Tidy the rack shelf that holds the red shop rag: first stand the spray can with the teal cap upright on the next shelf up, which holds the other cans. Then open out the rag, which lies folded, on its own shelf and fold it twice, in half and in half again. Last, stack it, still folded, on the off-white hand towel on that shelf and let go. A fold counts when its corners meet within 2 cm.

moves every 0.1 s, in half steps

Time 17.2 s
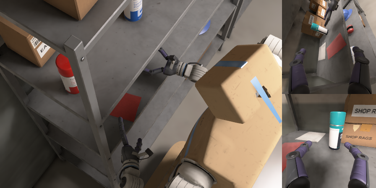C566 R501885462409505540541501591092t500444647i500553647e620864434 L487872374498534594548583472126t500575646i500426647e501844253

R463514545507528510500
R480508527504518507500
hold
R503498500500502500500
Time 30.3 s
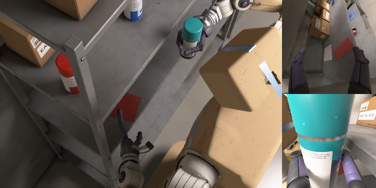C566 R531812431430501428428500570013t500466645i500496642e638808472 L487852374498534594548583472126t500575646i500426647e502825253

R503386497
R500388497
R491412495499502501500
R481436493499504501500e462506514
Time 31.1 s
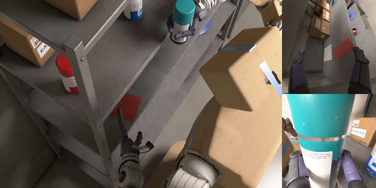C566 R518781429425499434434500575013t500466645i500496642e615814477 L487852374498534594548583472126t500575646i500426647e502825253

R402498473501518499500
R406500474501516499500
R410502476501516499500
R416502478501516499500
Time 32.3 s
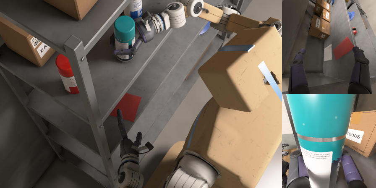C566 R474785418412500453453500588013t500466645i500496642e576820464 L487852373498533594548583472126t500575646i500426647e502825253

hold
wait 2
R504496501
R506496503
hold
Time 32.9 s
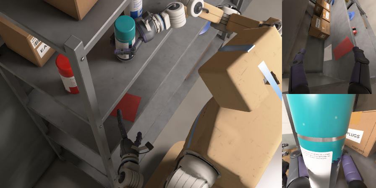C566 R474785418411500453453500589013t500466645i500496642e577820465 L487852374498534594548583472126t500575646i500426647e502825253

hold
hold
R503500500
R503504500
R504508498
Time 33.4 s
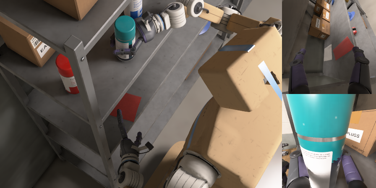C566 R474786419411500453453500589013t500466645i500496642e577820464 L487852374498534594548583472126t500575646i500426647e502825253

R504508498
R504508498
R503508500
R504508501
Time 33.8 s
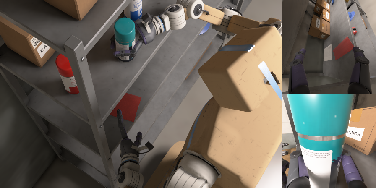C566 R474788418411499453453500589013t500466645i500496642e578822464 L487852374498534594548583472126t500575646i500426647e502825253

R504496501
hold
hold
hold
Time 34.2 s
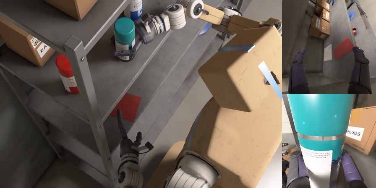C566 R474788419411500453453500589013t500466645i500496642e578821464 L487852374498534594548583472126t500575646i500426647e502825253

hold
R504496498
Rt500505500i500491496
Rt500501500i500498499
Rt500498500i500501500
Rt500497500i500503500
Rt500493500i500511500
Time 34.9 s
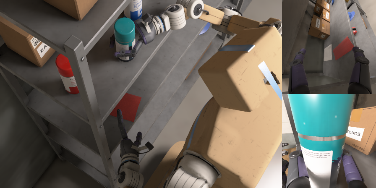C566 R474788418411500453453500589020t500463645i500500643e578821464 L487852374498534594548583472126t500575646i500426647e502825253

Rt500479500i500536502
Rt500463499i500550504
Rt500472501i500549503
Rt500487500i500531500
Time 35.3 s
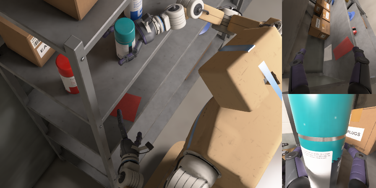C566 R474788418411500453453500589105t500428646i500550648e578821464 L487852374498534594548583472126t500575646i500426647e502825253

Rt500503501i500514499
Rt500508500
Rt500510500
Rt500509500i500501500
hold
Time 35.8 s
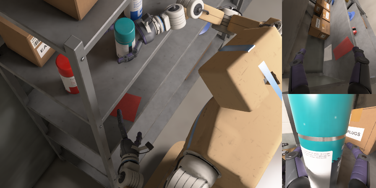C566 R474788418411500453453500589103t500438646i500557647e578821464 L487852374498533594548583472126t500575646i500426647e502825253

hold
R527496506
R550496514
R563496521
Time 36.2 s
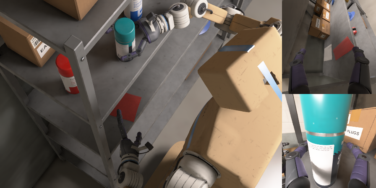C566 R479788420411500454454500589099t500442646i500558647e582822466 L486852373498533594548583472126t500575646i500426647e502825253

R569494526
R574494532
R576494528500498500500t500504500i500494500
R582494506500486500500t500510500i500488500
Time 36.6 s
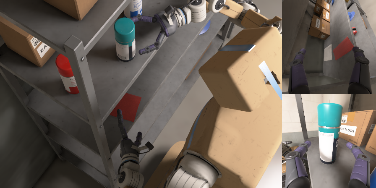C566 R494787426411500454454500589097t500442646i500557647e597821471 L487852374498534594548583472126t500575646i500426647e502825253

R590496483500474500500i500488500
R595498466499468501500t500508500i500488500
R595498458499466501500t500505500i500488500
R595500455501462501500t500505500i500488500
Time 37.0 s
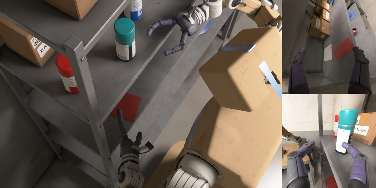C566 R514787420423500436436500577072t500453646i500542647e612818474 L487852374498534594548583472126t500575646i500426647e502825253

R587510458501466501500t500506500i500488500
R559542470501480499500t500507500i500488500
R529574481503494497500t500510500i500488500
R510594490503504497500t500512500i500488500
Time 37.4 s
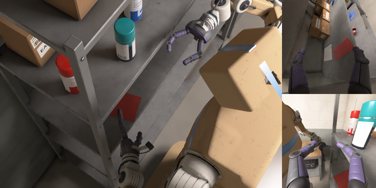C566 R526794413433501426426500567053t500460646i500530647e624819471 L487852374498534594548583472126t500575646i500426647e502825253

R503602494504508496500t500512500i500488500
R500606494504508496500t500512500i500488500
R500606494506508494500t500513500i500494500
R494600494508514488500t500513500i500494500
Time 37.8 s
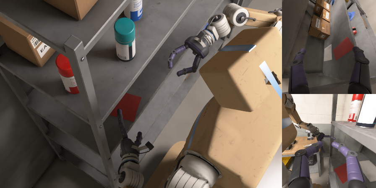C566 R526819412429505430430500571021t500477646i500515647e631825463 L487852374498534594548583472126t500575646i500426647e502825253

R486592495512522484500t500505499i500497499
R479586496514526480500t500506497i500486495
R477584498514528477500t500505500i500498500
R476584496515528476500t500507498i500491497
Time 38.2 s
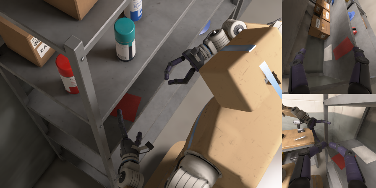C566 R522840412420521445444502583003t500487645i500506644e633831455 L487852374498534594548583472126t500575646i500426647e502825253

R476580496515528478500t500514494i500484491
R476580496515530478500t500500501i500504502
R477574495515528478500
R487546496509518484500i500507503
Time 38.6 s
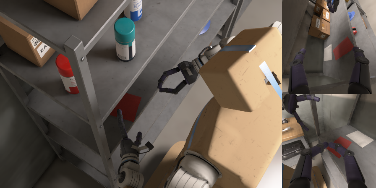C566 R516858412415539465462500592001t500490645i500507646e631839442 L487852374498534594548583472126t500575646i500426647e502825253

hold
hold
hold
hold
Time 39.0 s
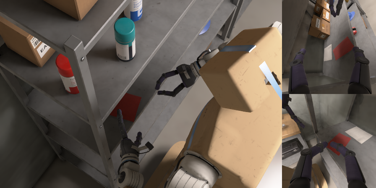C566 R515860412415542468465500594005t500489646i500511647e630840440 L487852374498534594548583472126t500575646i500426647e502825253

R503498500
R503508500e501510499 L503506500e500510500
R503522500e500526500 L503522500e501526501
R503536500e500538500 L503538500e503540500
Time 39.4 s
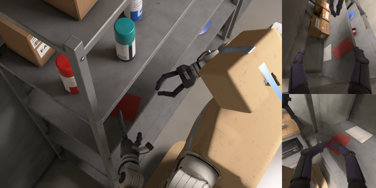C566 R515863412415542468465500594005t500489646i500511647e630842440 L487855374498534594548583472126t500575646i500426647e502828253

R503548500e500544497 L501548499e506546503
R501548499e501542496 L501548499e504546501
R501542499e500542500 L503544500e501544501
R503536500e499540501 L503536500e500542500
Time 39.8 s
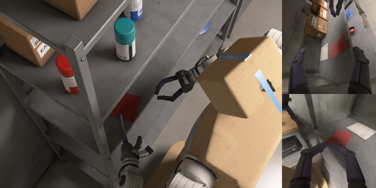C566 R515873412415542468465500594005t500489646i500511647e630851440 L487866374498533594548583472126t500575646i500426647e503838254

R503538500e499542501 L503536500e500542500
R503530500e499540504 L501528499e499538499
Re497526506 L501514499e496524499
hold
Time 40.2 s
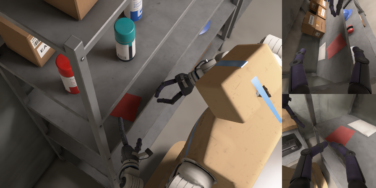C566 R515880412415542468465500594005t500489646i500511647e630859440 L487872374498534594548583472126t500575646i500426647e502845253

R501498499
hold
hold
R482512496496512493500
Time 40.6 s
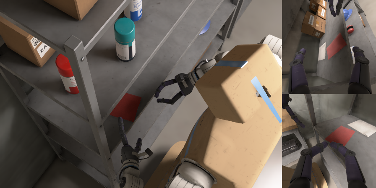C566 R515880412415542468465500594005t500489646i500511647e630859440 L487872374498534594548583472126t500575646i500426647e502845253

R459526494491522486500
R449530493491526483500
R449530493491528483500
R453528491491528483500
